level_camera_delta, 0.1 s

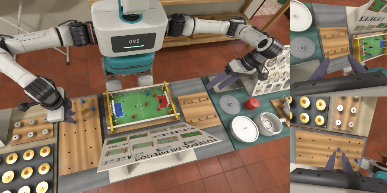R -282 676 227, 0 100 1, -23 -1 97, 24. L 401 608 385, -33 94 -8, -91 -34 -22, 76. Base. Camera 747, 7 89 46, 100 -8 0

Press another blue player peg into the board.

R495531497499500501504 L500500500 B500500500
